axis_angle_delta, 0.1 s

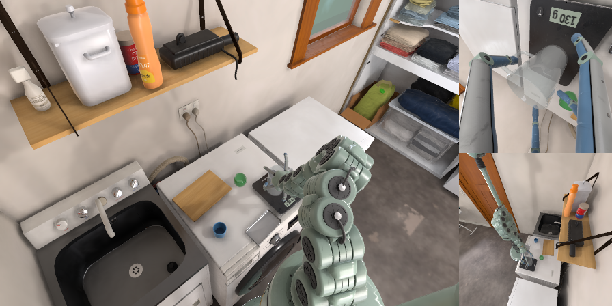R 462 -361 1018, 49 -43 -76, 66 75 0, 112, tips 0 -68 192, 111 -36 186, 34 47 191, -35 49 192, -110 -36 185. Camera 76 288 2060, 48 -42 -77, -64 -77 3

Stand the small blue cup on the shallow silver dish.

position: 0.1 -0.2 2.0; rotation: -0.61 -0.77 0.17 0.2; gripper: 15.1; thumb: 0.0 -2.0 0.0; index: 2.2 -0.8 -1.5; middle: 1.3 1.8 0.0; ring: -1.2 1.6 0.0; little: -1.9 -0.6 -1.2
